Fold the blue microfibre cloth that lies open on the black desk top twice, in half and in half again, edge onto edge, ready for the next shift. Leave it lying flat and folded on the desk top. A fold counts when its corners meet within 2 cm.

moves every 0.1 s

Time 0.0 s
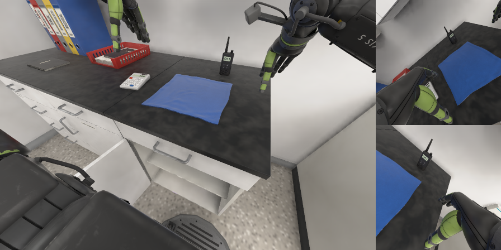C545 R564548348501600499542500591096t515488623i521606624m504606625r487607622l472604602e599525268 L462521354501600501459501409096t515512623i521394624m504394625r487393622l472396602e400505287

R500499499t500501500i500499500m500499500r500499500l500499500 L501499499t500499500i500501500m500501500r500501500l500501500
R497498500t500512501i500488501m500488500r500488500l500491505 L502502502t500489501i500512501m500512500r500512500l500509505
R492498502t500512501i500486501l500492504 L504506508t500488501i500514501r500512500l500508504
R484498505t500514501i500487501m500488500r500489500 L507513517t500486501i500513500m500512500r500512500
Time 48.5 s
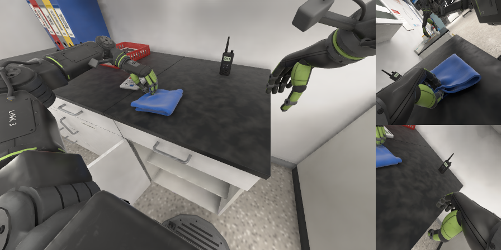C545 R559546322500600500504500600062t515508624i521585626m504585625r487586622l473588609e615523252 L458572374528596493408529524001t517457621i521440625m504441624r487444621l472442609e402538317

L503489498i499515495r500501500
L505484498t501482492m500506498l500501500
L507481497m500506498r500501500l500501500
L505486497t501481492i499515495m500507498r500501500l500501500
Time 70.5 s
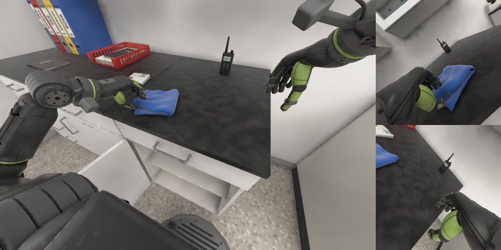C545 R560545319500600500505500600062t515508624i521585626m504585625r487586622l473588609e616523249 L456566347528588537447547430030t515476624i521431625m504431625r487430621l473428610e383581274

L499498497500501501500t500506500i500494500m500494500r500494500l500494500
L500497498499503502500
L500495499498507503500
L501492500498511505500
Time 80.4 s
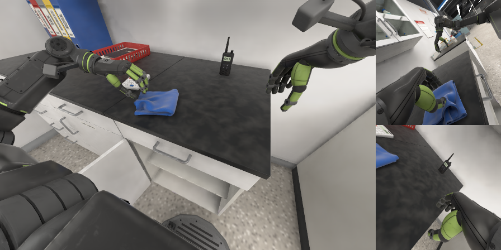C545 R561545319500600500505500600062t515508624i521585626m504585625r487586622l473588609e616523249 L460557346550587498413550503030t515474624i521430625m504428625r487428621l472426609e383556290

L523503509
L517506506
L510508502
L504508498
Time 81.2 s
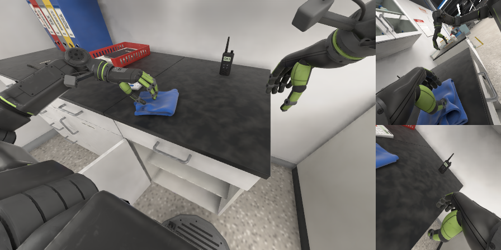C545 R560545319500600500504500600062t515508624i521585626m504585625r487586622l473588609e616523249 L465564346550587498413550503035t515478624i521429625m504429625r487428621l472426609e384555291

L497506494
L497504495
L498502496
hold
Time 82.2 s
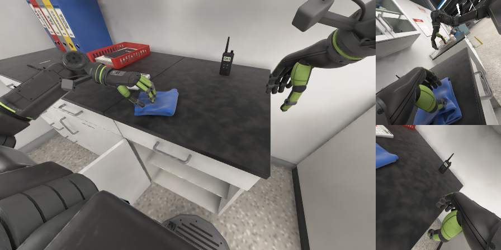C545 R560545319500600500505500600062t515508624i521585626m504585625r487586622l473588609e616523249 L464565345549587498413549503031t515476624i521430625m504429625r487432621l472430609e383558289

L500488502501501505500t500495499i500502500m500501500r500503500l500503500
L500485504501501506500t500501500i500501500r500497500l500497500
L498485508500501507500i500501500
L496487512500502508500
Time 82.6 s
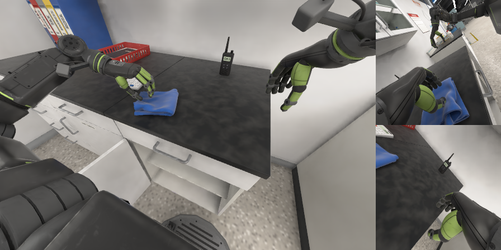C545 R560545319500600500505500600062t515508624i521585626m504585625r487586622l473588609e616523249 L463559348540591498409540505030t515475624i521430625m504430625r487430621l472428609e385552293

L496490514501502508500
L496493515501501507500
L496497515501501507500
L496500514501502507500
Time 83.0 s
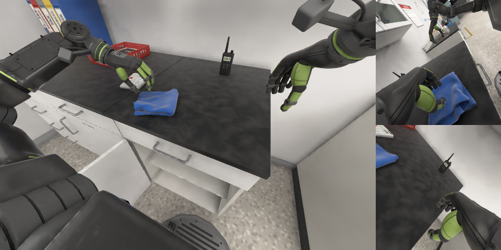C545 R560545319500600500505500600062t515508624i521585626m504585625r487586622l473588609e616523249 L460558354530595498405530507031t515476624i521430625m504430625r487429621l472428609e389543298

L498501511501501505500
L500501507500500504500e506497508
L500500503e503500504
L500500500
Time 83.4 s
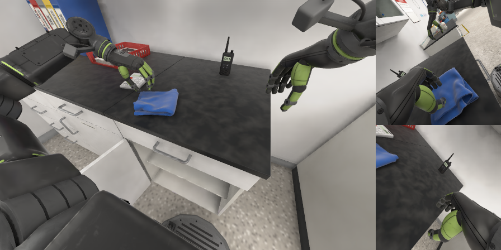C545 R560545319500600500505500600062t515508624i521585626m504585625r487586622l473588609e616523249 L459559357525597497404526508031t515476624i521430625m504430625r487429621l472428609e391540301

hold
hold
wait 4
L497498502500500499500t500506500i500495500m500495500r500495500l501495500
L493499506500500498500
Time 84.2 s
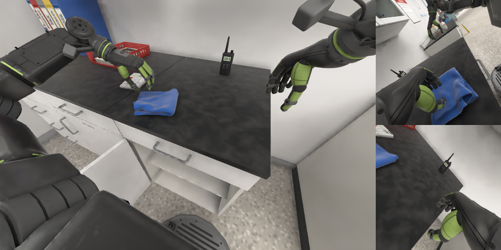C545 R560545319500600500505500600062t515508624i521585626m504585625r487586622l473588609e616523249 L459558358526596498404526508033t515477624i521429625m504429625r487428621l472426609e391540301

L489501511500499497500
L486503515500498495500
L485507517500498494500
L485511516500498495500
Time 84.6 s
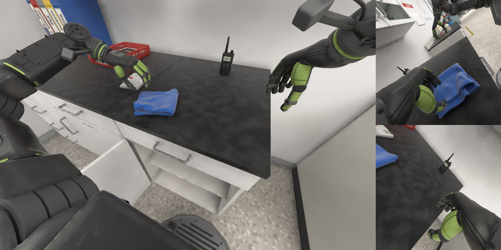C545 R560545319500600500505500600062t515508624i521585626m504585625r487586622l473588609e616523249 L453560364533594498406533506041t515481624i521425625m504425625r487425621l473423609e392541302

L489515513500498495500
L494518509500498495500
L498516505500499496500
L500511501500499498500
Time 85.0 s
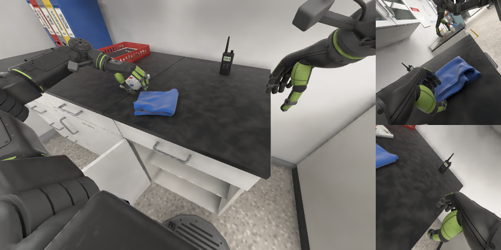C545 R560545319500600500505500600062t515508624i521585626m504585625r487586622l473588609e616523249 L450568369540592498408540503041t515482624i521425625m504425625r487425621l473423609e392543303

L503507499
L505505499500500500500
L508503499
L510501499
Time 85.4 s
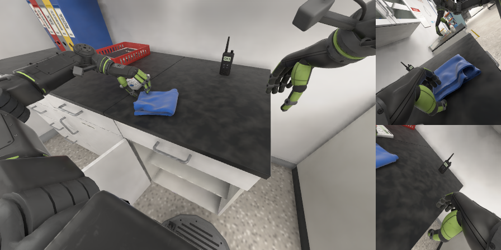C545 R561545319500600500505500600062t515508624i521585626m504585625r487586622l473588609e616523249 L451571369540592498408540503041t515482624i521425625m504425625r487425621l473423609e392543303

L510499498
L509498498
L506498498
hold
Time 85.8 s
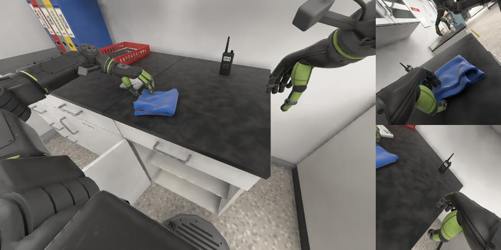C545 R561545319500600500505500600062t515508624i521585626m504585625r487586622l473588609e616523249 L456571369540592498408540503041t515482624i521425625m504425625r487425621l473423609e392543304

L500499499
hold
hold
L501495499
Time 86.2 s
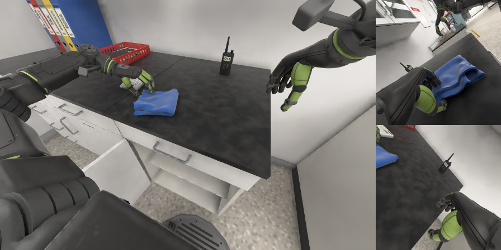C545 R560545319500600500505500600062t515508624i521585626m504585625r487586622l473588609e616523249 L455571369540592499408540503041t515482624i521425625m504425625r487425621l473423609e392543303

L501492499
L502491499
L502491499r500503500l500503500
L502492499t500495500i500502500m500501500r500505500l500505500
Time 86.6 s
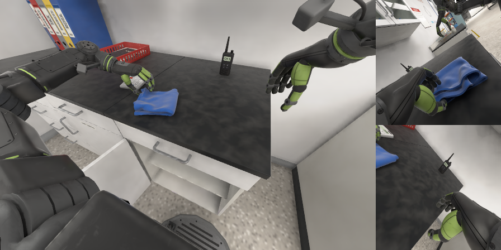C545 R560545319500600500504500600062t515508624i521585626m504585625r487586622l473588609e616523249 L456568369540592499408540503041t515482624i521425625m504425625r487425621l473423609e393542304

L502493499t500496500i500504500m500504500
Lt500496500i500504500l500502500
L502498498t500497500i500504500m500504500r500503500l500503500
L502500498i500504500m500504500
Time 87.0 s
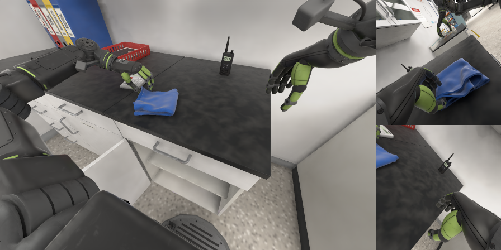C545 R560545319500600500505500600062t515508624i521585626m504585625r487586622l473588609e616523249 L457567369540592498408540503033t515477624i521430625m504429625r487430621l473428609e393541304

Lt500497500i500504500m500504500r500505500l500505500
L500501499t500497500i500504500m500504500
L500501499t500497500i500504500m500504500r500505500l500505500
L500501499t500497500i500504500m500504500r500504500
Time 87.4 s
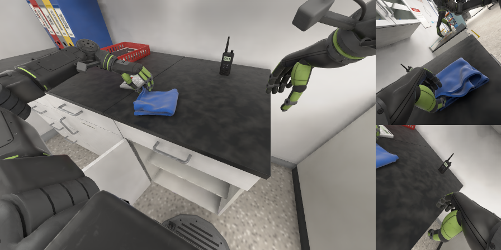C545 R560545319500600500505500600062t515508624i521585626m504585625r487586622l473588609e616523249 L457567369540592499408540503024t515474624i521435625m504434625r487435621l473433609e393541304

L500500499t500491500i500504500m500504500r500505500l500505500
L499500499t500497500i500505500m500504500r500504500l500504500
L499500499t500497500i500505500m500504500r500505500l500504500
L499500499t500497500i500505500m500504500r500505500l500505500
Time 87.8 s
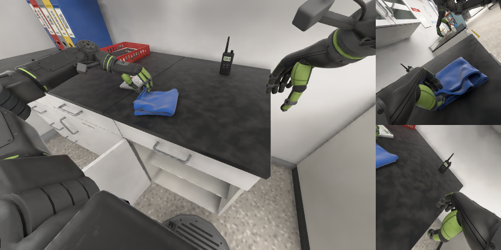C545 R560545319500600500505500600062t515508624i521585626m504585625r487586622l473588609e616523249 L456568369540592499408540503014t515469624i521440625m504439625r487441622l473439609e393542304

Li500505500m500505500r500505500l500505500
Lt500496500i500505500m500505500r500505500l500505500
Lt500496500i500505500m500505500r500505500l500505500
Lt500496500i500506500m500505500r500505500l500505500
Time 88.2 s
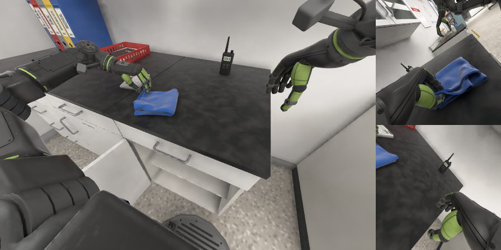C545 R560545319500600500505500600062t515508624i521585626m504585625r487586622l473588609e616523249 L456568369540592498409540503006t515466624i521445626m504444625r487446622l472444609e393542304

Lt500495500i500506499m500505500r500505500l500505500
Lt500493500i500507498m500505500r500504500l500505500
Lt500497499m500506499
Lt500491497m500503498
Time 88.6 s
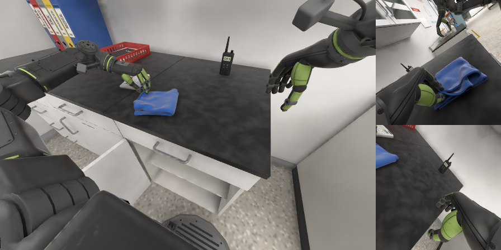C545 R560545319500600500505500600062t515508624i521585626m504585625r487586622l473588609e616523249 L456568369540592498408540503003t515466626i522448626m504448626r487452622l472451609e393542304

Lt502479493i498512496m500506497
Lt503469488i498517493m501508496
Lt504466485i498519492m501509495
hold
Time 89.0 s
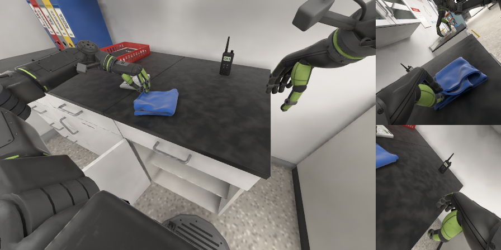C545 R560545319500600500505500600062t515508624i521585626m504585625r487586622l473588609e616523249 L456568369540592499408540503001t513465625i518449626m504449626r487453622l472452609e393542304

hold
L500498498
L500497498i500518492
hold
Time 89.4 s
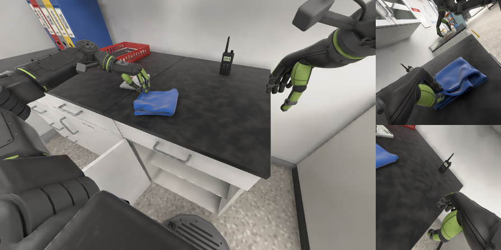C545 R560545319500600500505500600062t515508624i521585626m504585625r487586622l473588609e616523249 L456568369540592499409540503000t514464625i520449626m504449626r487453622l472452609e393542304

L501498499
hold
hold
L501496499
L503493499
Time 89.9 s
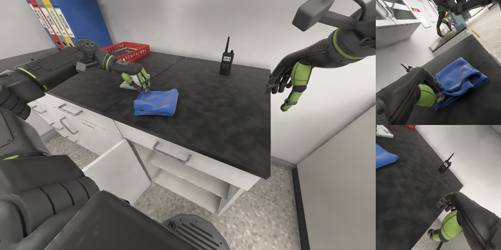C545 R560545319500600500505500600062t515508624i521585626m504585625r487586622l473588609e616523249 L456567369540592498409540503000t515464625i521449626m504450625r487453622l472452609e393541304

L504491500
L505490500
L506490501
L507491503
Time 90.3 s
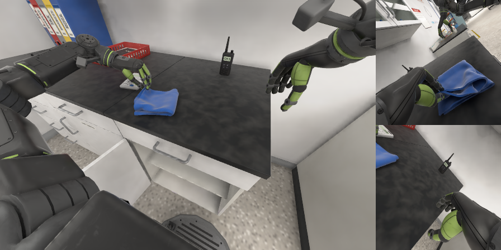C545 R560545319500600500505500600062t515508624i521585626m504585625r487586622l473588609e616523249 L458563370540592498409540503000t515464625i521449626m504450625r487453622l472452609e394540305

L506493504
L505496503
L504498502
L503499501
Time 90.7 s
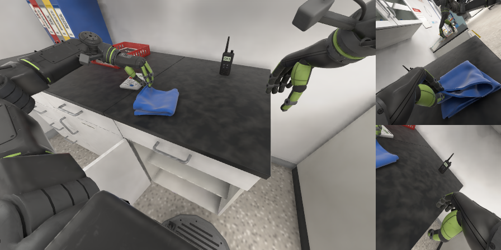C545 R559546322500600500504500600062t515508624i521585626m504585625r487586622l473588609e615523252 L458563374540592499408540503000t515464625i521449626m504450625r487453622l472452609e394539309

hold
hold
hold
L504500498
L507501497
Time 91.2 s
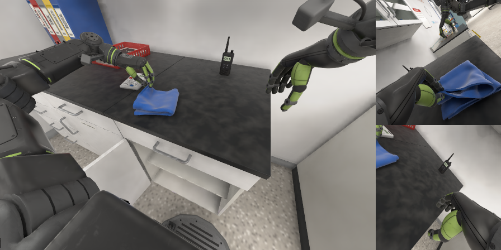C545 R560545319500600500505500600062t515508624i521585626m504585625r487586622l473588609e616523249 L461563372540592499409540503000t515464625i521449626m504450625r487453622l472452609e396538307

L507504496
L505506496
L502507497
L499507497
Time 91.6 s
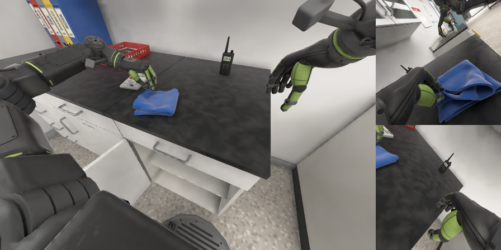C545 R560545319500600500505500600062t515508624i521585626m504585625r487586622l473588609e616523249 L463566371540592498408540503000t515464625i521449626m504450625r487453622l472452609e396539307

L496506498
L496504499
L498501499
hold
L500499499
hold
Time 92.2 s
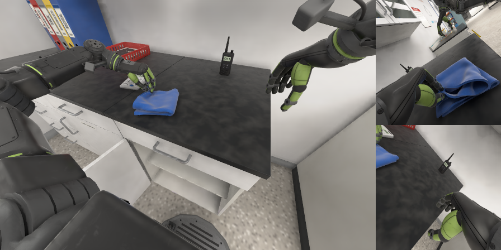C545 R560545319500600500504500600062t515508624i521585626m504585625r487586622l473588609e616523249 L461568371540592499409540503000t515464625i521449626m504450625r487453622l472452609e395540306

Rt501500500i500501500l499503499
Rt516509501i501510499m500504501
Rt542529495i502528493m500519501r500511500l498506498
Rt553553479i504547480m500543495r498528496l495513494
Rt537569461i505544475m500552485r496547484l492521488
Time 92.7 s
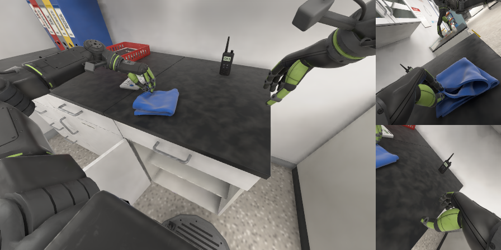C545 R560545319500600500505500600061t556534620i523614619m504607627r487599622l470595607e616523249 L461568371540592499409540503000t515464625i521449626m504450625r487453622l472452609e395540306

Rt498570454i503525483m501540481r496542479l491525482
Rt484546469i502509492m501519487r498524484l492522481
Rt489519486i500505495m500510491r499510491l496510491
Rt496501501i497493507m500499501r499504496l498504496
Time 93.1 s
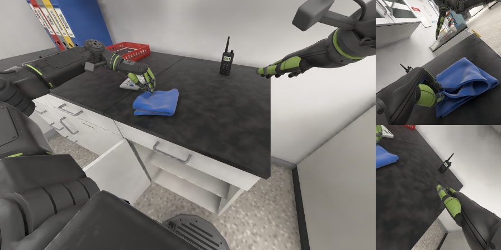C545 R560545319500600500505500600027t560601576i526640601m504646609r483640602l462617592e616523249 L461568371540592499408540503000t515464625i521449626m504450625r487453622l472452609e395540306

Rt498486510i491464524m499464517r500484511l500494504
Rt489472513i491430528m500413506r503431517l505460514
Rt478460507i495421515m502407469r507404484l513428495
Rt469458495i499447502m503439453r507424451l515433465
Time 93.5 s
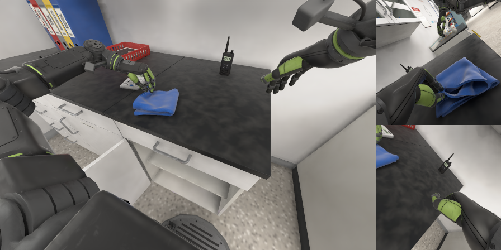C545 R560545319500600500505500600000t546576589i516576629m504563612r486572615l473575604e616523249 L461568371540592499408540503000t515464625i521449626m504450625r487453622l472452609e395540306

Rt476469492m502480466l504463457
Rt486483494i500495499l504492475
Rt494494498i500498500m500499494r500500494l503500494
R499499499t497497499i500495498l502501497
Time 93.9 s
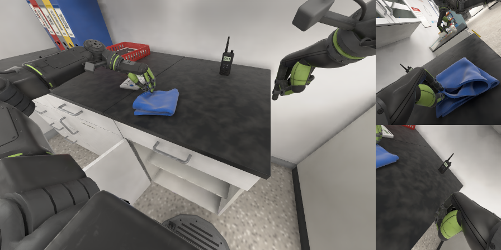C545 R560545319500600500505500600000t523546581i517553626m506544578r490540568l476538563e616523249 L461568371540592499409540503000t515464625i521449626m504450625r487453622l472452609e395540306

R493499503502498500500
R486499508504496501500
R476500515505494501500i500499500l500500499
R467500522507492502500
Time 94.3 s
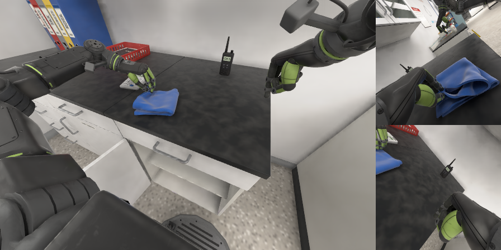C545 R554545323499600505499495600000t521544580i517548624m506543575r490540566l478539560e614523253 L461568371540592499408540503000t515464625i521449626m504450625r487453622l472452609e395540306

R462502526508491502500
R461503527508491503500
R462503527509490503500
R463504528509490503500
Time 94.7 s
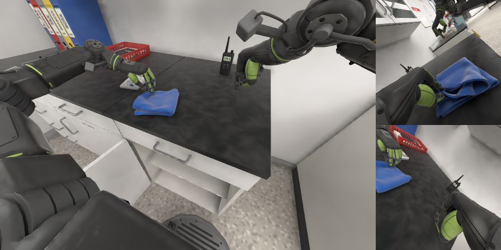C545 R535547339494599515485484597000t521544580i517548624m506543575r490540566l478539560e604526266 L459569373540592499408540503000t515464625i521449626m504450625r487453622l472452609e394540308

R463505529509491503500
R462507529509491503500
R463507529510490503500
R464508530510490503500
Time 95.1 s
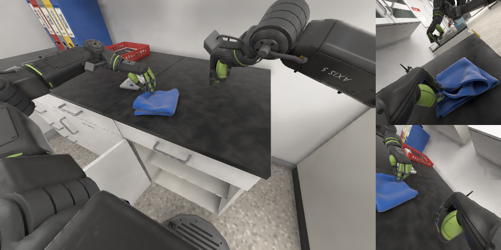C545 R518550352487596526472471591000t521544580i517548624m506543575r490540566l478539560e594531276 L459569373540592499408540503000t515464625i521449626m504450625r487453622l472452609e394540308

R464509530509490503500
R464511530509490502500
R465513530509491502500
R466514529509491503500e472513514
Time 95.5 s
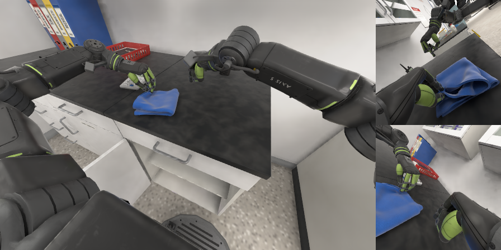C545 R501555366479591535460459582000t521544580i517548624m506543575r490540566l478539560e582538284 L459569373540592499408540503000t515464625i521449626m504450625r487453622l472452609e394540308

R467516526509491503500e471501511
R470517523509491503500e473502509
R478515517507493502500e479510507
R487513510505496502500e486513506
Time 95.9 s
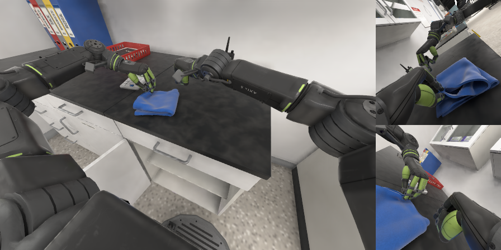C546 R488564373471586542451449571000t521544580i517548624m506543575r490540566l478539560e572541285 L460570370540592499408540502000t515464625i521449626m504450625r487453622l472452609e394542304

R494507504 L501499498
hold
hold
hold
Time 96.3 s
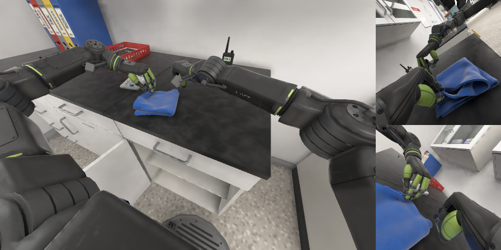C546 R486566374470585543451447569000t521544580i517548624m506543575r490540566l478539560e570543285 L460570369540592499408540502000t515464625i521449626m504450625r487453622l472452609e394542304

R498504498
R496509498
R496512498
R498511498
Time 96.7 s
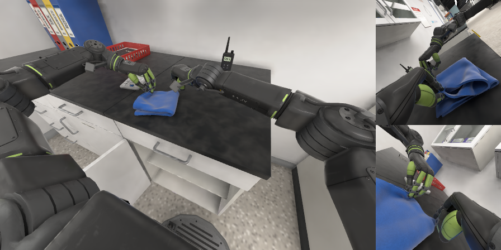C546 R485571374470585543451447569000t521544580i517548624m506543575r490540566l478539560e570545286 L460570369540592499408540502000t515464625i521449626m504450625r487453622l472452609e394542304

R499509498
R500506498
R502503499
R505501499
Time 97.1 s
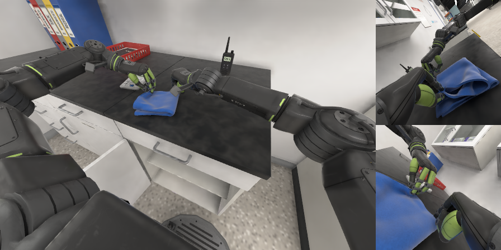C546 R485573374469585543451447569000t521544580i517548624m506543575r490540566l478539560e570547286 L460570369540592499408540502000t515464625i521449626m504450625r487453622l472452609e394542304

R507500498
R507499498
R507498499
R506498499
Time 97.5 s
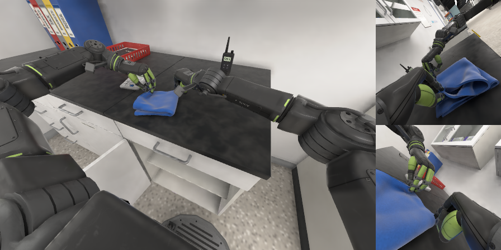C546 R488573374470585543451447569000t521544580i517548624m506543575r490540566l478539560e572547286 L460570369540592499408540502000t515464625i521449626m504450625r487453622l472452609e394542304

R504499498
R503499498
hold
hold
hold
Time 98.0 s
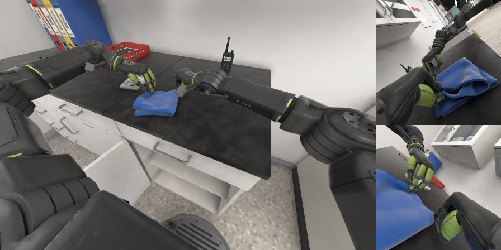C546 R489573374469585543451447569000t521544580i517548624m506543575r490540566l478539560e573547285 L460570369540592499408540502000t515464625i521449626m504450625r487453622l472452609e394542304

R500494498 L500497499
R498489497 L500496499
R494487495 L501494498
R490489492 L501492498
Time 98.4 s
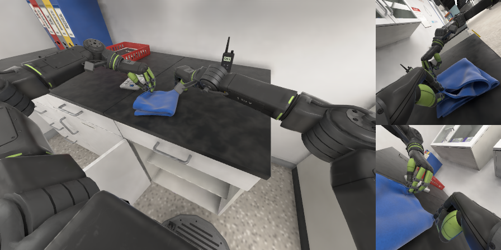C546 R487570373470585543451447569000t521544580i517548624m506543575r490540566l478539560e572545285 L460569369540592499408540502000t515464625i521449626m504450625r487453622l472452609e394541304

R486493490 L501491498
R485498488 L501491498
R487503489 L502491499
R491506491 L502492499
